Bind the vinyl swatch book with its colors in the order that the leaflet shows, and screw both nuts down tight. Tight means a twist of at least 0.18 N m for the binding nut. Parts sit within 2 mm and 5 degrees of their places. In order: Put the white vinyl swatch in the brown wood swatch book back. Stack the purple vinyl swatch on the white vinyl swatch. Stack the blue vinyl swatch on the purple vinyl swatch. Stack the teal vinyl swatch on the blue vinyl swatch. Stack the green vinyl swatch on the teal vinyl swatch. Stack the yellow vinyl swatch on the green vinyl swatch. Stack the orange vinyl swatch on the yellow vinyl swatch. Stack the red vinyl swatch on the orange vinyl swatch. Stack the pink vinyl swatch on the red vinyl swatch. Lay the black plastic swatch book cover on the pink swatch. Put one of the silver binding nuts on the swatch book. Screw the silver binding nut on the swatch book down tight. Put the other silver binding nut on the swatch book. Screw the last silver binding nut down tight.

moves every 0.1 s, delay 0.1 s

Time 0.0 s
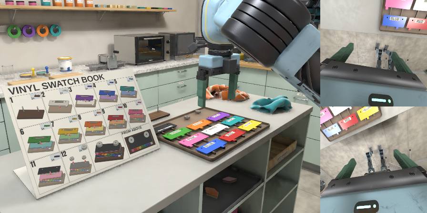C517 R615533483500600500580500559110e678514510 L540555435500600500580500559110e538502358

hold
R500498500 L500498500
R500493500e501493499 L500493500e504490499
R501486499e502486498 L501486500e506480499
R501480499e502480497 L501480499e507474498
R501476499501500501500e502477496 L500476499501500501500e507472498
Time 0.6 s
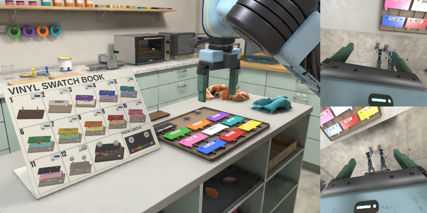C517 R615527483500600500581500559110e678508508 L540549434500600500580500559110e541494357

R500472499e501475494 L500471500e508471498
R500474499e501476494 L500473500e507473500
R500478500e501479495 L500478499e506475500
R500479500e501479496 L500479500e505476499
R501478499e502478495 L500478500e505475499
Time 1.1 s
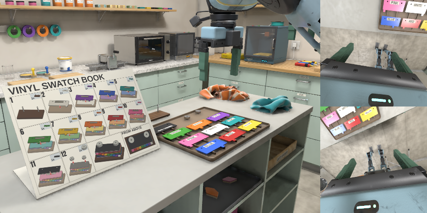C517 R615513482499600501581500559110e679495506 L540535434499600501580500559110e544480357

R501478499501500500500e503478494 L501478499e506474499
R500480499e503479494 L501480499e506475499
R500481499e503480494 L500480500501500501500e506476499
R500480500e504480493 L500481500e506476499
R501479500e504479492 L500480500e507475500
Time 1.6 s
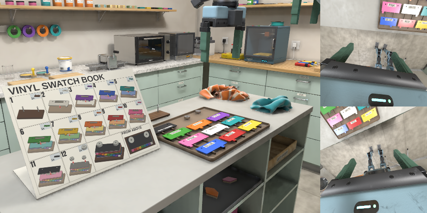C517 R616501482499600502581500559110e681483502 L540523434498600502581500559110e548466356

R501479500e505479490 L500479500e508475501
R500481500e504480489 L500480500e509476501
R499484501e504482488 L500484500e509479502
R498489502499500500500e504486487 L499489501499500499500e508483504
R497496503e503490487 L498496502e506489507
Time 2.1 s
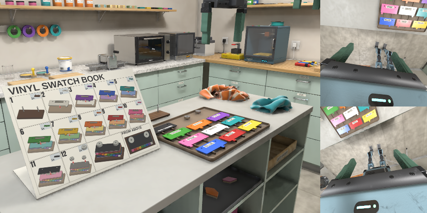C517 R616492482499600501581500559110e683473495 L540513434499600501581500559110e552454357

R497502503499500499500e501496493 L498502503499500499500
R498505503 L499506501
R499503502
hold
hold
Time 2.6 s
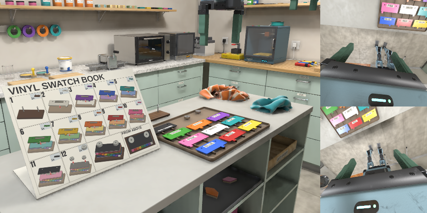C517 R614492483500600500581500559110e683472494 L539514435500600500581500559110e553453359

L501499499
B503503505
B509507515
B516513525
B522519535
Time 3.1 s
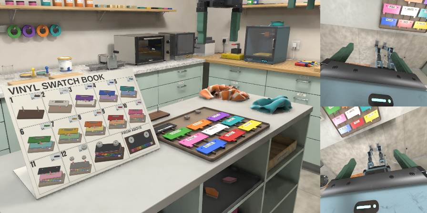C517 R607492482500600500578500562110e674472496 L534514431499600500578500563110e550453355

B527524544
B531527551
B535531558
B538534564
B541537567
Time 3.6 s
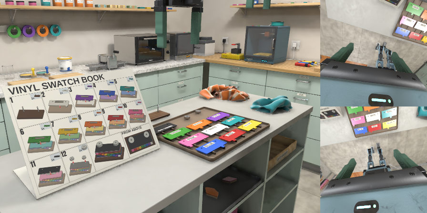C517 R566492472500600500564500577110e628472498 L504514406499600500564500577110e535453336

B542538569
B542539571
B542538571
B541537568
B538535564
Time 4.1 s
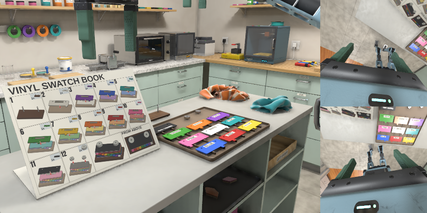C517 R515492445500600500541500591110e569472488 L474514366500600500541500591110e523453306

B535532559
B532529553
B528524546
B523519537
B517514528
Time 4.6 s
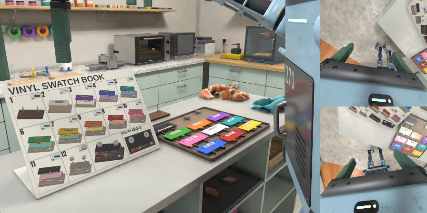C517 R485492418500600500523500597110e530472471 L459514333500600500522500597110e519453284

B510509518
B504504508
hold
hold
hold
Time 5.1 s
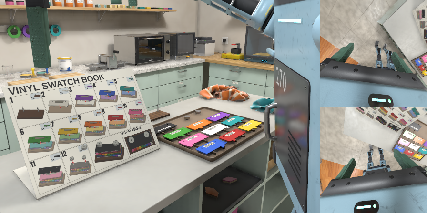C517 R482492414500600500519500598110e524472467 L459514327499600500519500598110e520453280

hold
hold
hold
hold
hold
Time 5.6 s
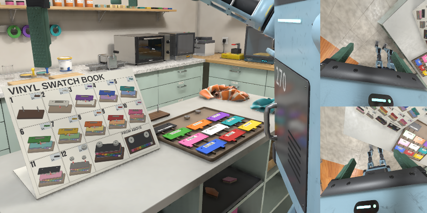C517 R481492414500600500519500598110e524472467 L458514327500600500519500598110e519453280

hold
R504506506500504500460e505498510
R510512512500508500460e511496521
R516517518500512500460e515497529
R520521522500515500463e515504533
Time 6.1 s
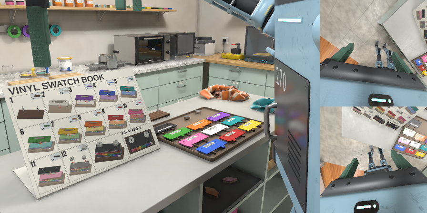C517 R485497418499600500530500595080e528471475 L458514327500600500519500598110e519453280

R521525526500517500500e516510536
R522527528499518500500
R521528528499518499500
R521529527500518499500
R522528527500518499500
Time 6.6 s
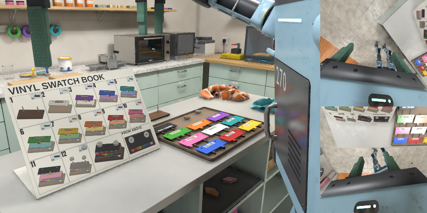C517 R497512433500600500560500580058e538478495 L458514327500600500519500598110e519453280

R524527527500518500500
R524527526500518500500
R522528526500518499500e527512526
R521528527500518499500
R522528528500518500500
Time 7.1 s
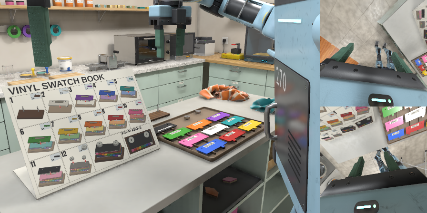C517 R509528448500600500584500554058e553486510 L458514327500600500519500598110e519453280

R522528528500518500500
R522529527500518500500
R522529526500518500500
R523527526500518500500
R523527527500518499500
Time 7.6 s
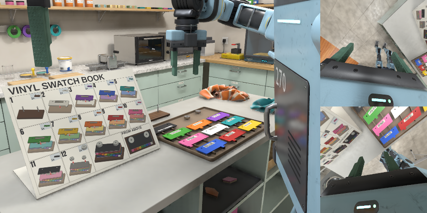C517 R522544463500600500598501522058e572497521 L458514327500600500519500598110e519453280

R522527527500518499500
R521528527501518500500
R521529526501518500500
R522528527500518500500
R521527529500518500500
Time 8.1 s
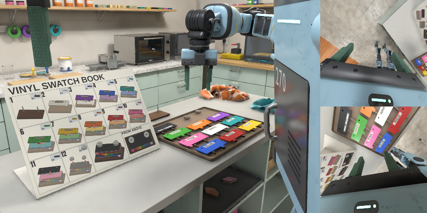C517 R534559478500600500599500487058e595506525 L458514327500600500519500598110e519453280

R519527529500518500500
R518528528500518500500
R519528529500518500500
R521528529501518500500
R522526528501519500500e532506491
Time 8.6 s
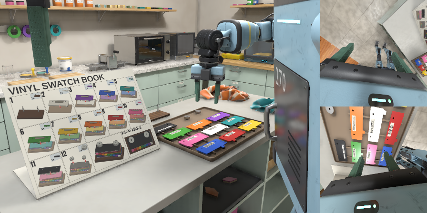C517 R545575494500600500589500454058e616509522 L458514327500600500519500598110e519453280

R521524526500519500500
R515518519500518501500
R510514512500516500500
R509520512500510500500
R510528514500504500500
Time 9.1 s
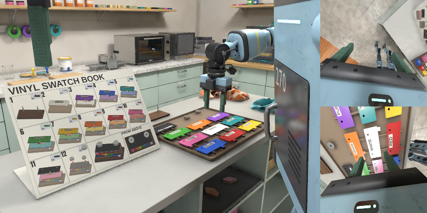C517 R553586504500600500571500429058e626510519 L458514327499600500519500598110e519453280

R508530511
R504527505
R501521501
R500514501
R500507500
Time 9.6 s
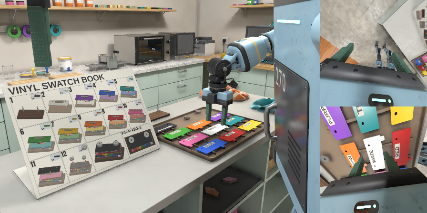C517 R555599507500600500570500429058e623510520 L458514327500600500519500598110e519453280

R500502500
hold
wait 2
R499502495
R497505491
R498507491
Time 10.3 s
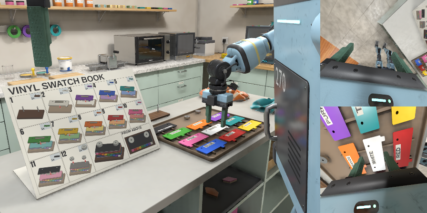C517 R555600506500600500570500429058e622510520 L458514327499600500519500598110e519453280

R499507494
R500507497
R500507499
hold
hold
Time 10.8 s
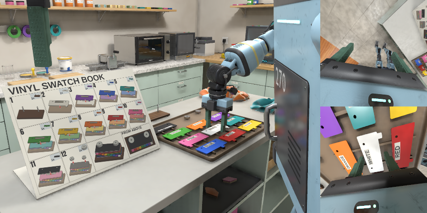C517 R555604503500600500570500429058e619510521 L458514327500600500519500598110e519453280

hold
R500500500500500500460
R500500500500499500460
R500500500500500500460
R500500500500500500490
R500500500500500500490
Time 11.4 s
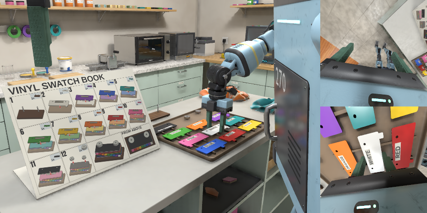C517 R555604503500600500571500429047e619510521 L458514327500600500519500598110e519453280

R500500500500500500490
R499494501e504503499
R497484502e508504497
R488480508
R476484517
R465489525
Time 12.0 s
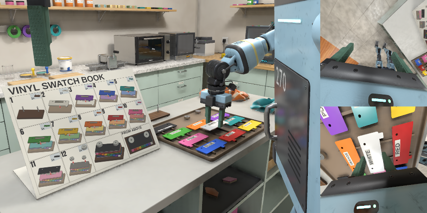C517 R551598506500600500571500429047e618511521 L459514327499600500519500598110e519453280

R457490529
R456491529
R457492529
R458493529
R458494529
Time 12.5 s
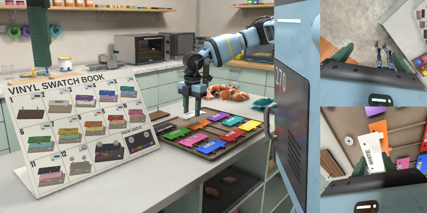C517 R528593522500600499571499429047e598510525 L458514327499600500519500598110e519453280

R458494530
R458494531e457496496
R458493530501501500500e455496493
R458490530e454498490
R462493527
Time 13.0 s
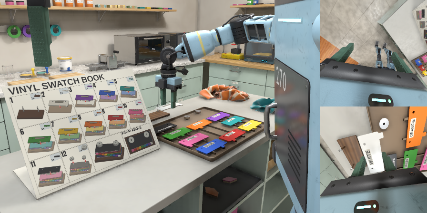C517 R505589538500600499570499429047e573509522 L458514327499600500519500598110e519453280

R466494524
R472497521
R475501518
R482505512
R490509506
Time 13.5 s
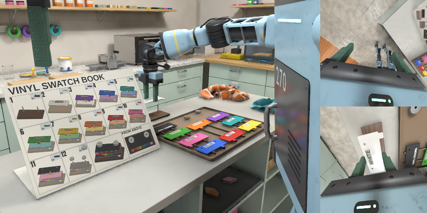C517 R488587550500600499570499429047e551514512 L458514327499600500519500598110e519453280

R497509503
R500505501
hold
hold
hold
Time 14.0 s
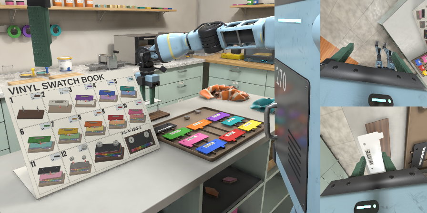C517 R486590551500600500570500429047e549516511 L458514327499600500519500598110e520453280

R506501499
R512501499
R515503499
R514506498
R509507499
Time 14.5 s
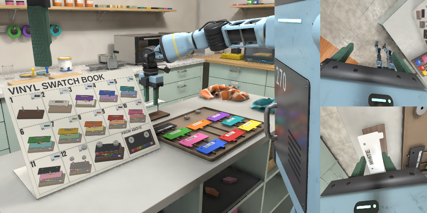C517 R492592550500600500570500429047e557514515 L458514327499600500519500598110e519453280

R504505500
R501503500
hold
hold
hold
R499501499
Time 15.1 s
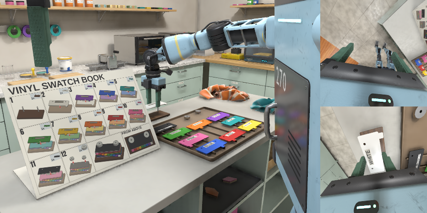C517 R493593550500600500570500429047e558515516 L458514327500600500519500598110e519453280

R498502497
hold
hold
hold
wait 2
R500502500
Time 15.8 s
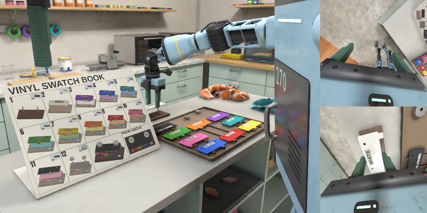C517 R492594549500600500570500429047e558515516 L458514327500600500519500598110e519453280

R500503499
R499505499
R499507500
R500509500
R500508500
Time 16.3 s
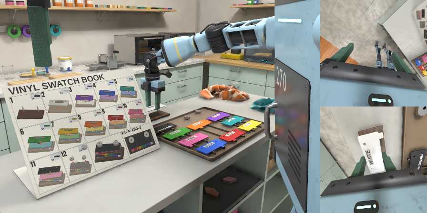C517 R492597549500600500570500429047e557517515 L458514327500600500519500598110e519453280

R500508500
R499508500
R500509500
R500510499
R500510499
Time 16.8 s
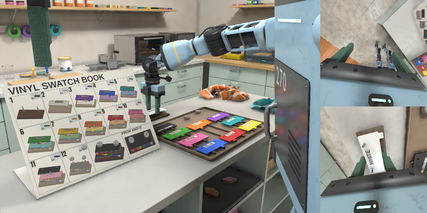C517 R492602549500600500570500429047e555519514 L458514327500600500519500598110e519453280

R499509499
R499506499
R500503500
R500502500
hold
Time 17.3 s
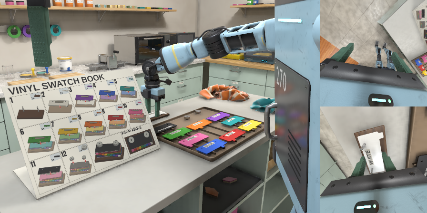C517 R492604549500600500570500429047e554521513 L458514327499600500519500598110e519453280

hold
R501502500500500500514
R501502500500500500511
hold
hold
hold
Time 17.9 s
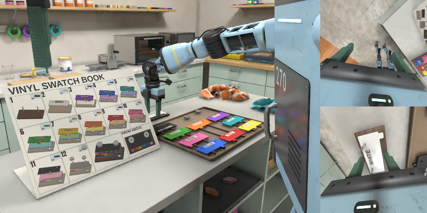C517 R492604549500600500570500429058e554521513 L458514327500600500519500598110e519453280

hold
R501495500
R501485500
R505474499
R513468498
R527474497
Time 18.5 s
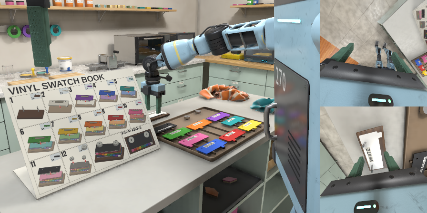C517 R494597548500600500570500429058e561514517 L458514327500600500519500598110e519453280

R541488495e548484518
R550498495
R552500495499499500500
R552501496
R552503496
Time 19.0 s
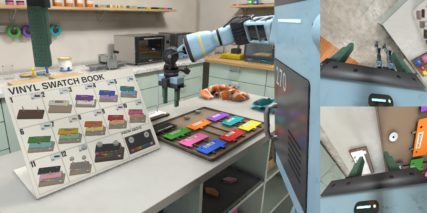C517 R518591546500600500571501429058e591510525 L458514327500600500519500598110e519453280

R552503495
R550502494500499499500
R549501493
R550502492499499500500e548503489
R548503493e547503486
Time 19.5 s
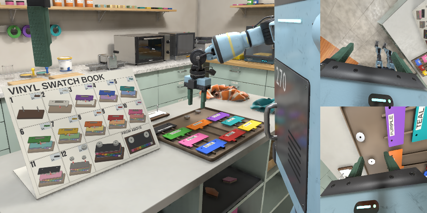C517 R546592543500600501572501430058e619511521 L458514327500600500519500598110e519453280

R542504494e538502486
R534506497e529501488
R524511498
R514513499
R507513500500499499500
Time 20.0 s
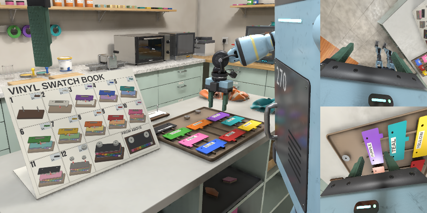C517 R565596540500600500572500431058e632511516 L458514327499600500519500598110e520453280

R502509500
R500504500500500500500
hold
hold
R498503500
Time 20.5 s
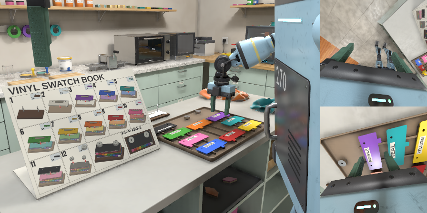C517 R566600540500600500572500431058e631511516 L458514327499600500519500598110e520453280

R496506501500501500500
R497508502
R499508501
R500507500
R500507499
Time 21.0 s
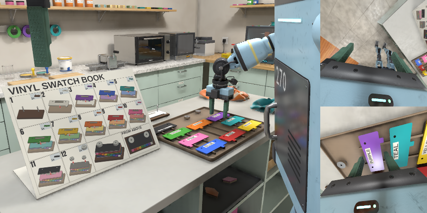C517 R565603541500600500572500430058e628511518 L458514327500600500519500598110e519453280

hold
hold
hold
R500500500500500500460
R500500500500500500460
R499500500500500500460
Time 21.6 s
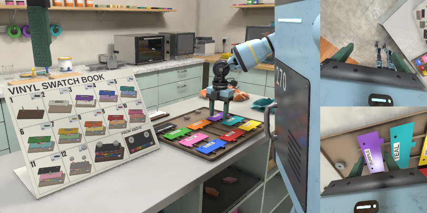C517 R565604541500600500572500430048e628511518 L458514327499600500519500598110e519453280

R499500500500500500490
R500500500500500500490
R500500500500500500490
R499494501
R496485501
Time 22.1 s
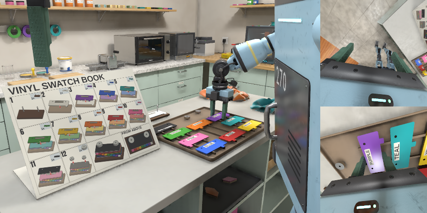C517 R564603541500600500572500430047e628511518 L458514327500600500519500598110e519453280

R486481502
R470485503
R457489505
R450490506
R449491506500501500500
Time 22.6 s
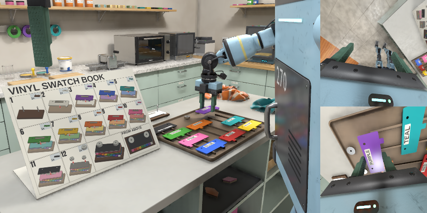C517 R547596543500600500572500430047e615510522 L458514327500600500519500598110e519453280

R449492505
R448493505
R446493504e447497502
R445493505e446496498
R447490506501501501500e448497495
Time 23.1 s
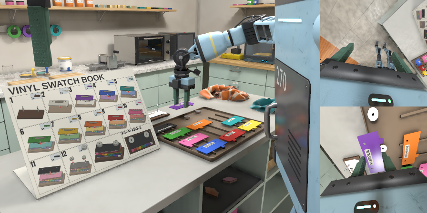C517 R518591546500600499571499430047e586509524 L458514327499600500519500598110e519453280

R453491506
R458492507
R464496506
R469500505
R478505503
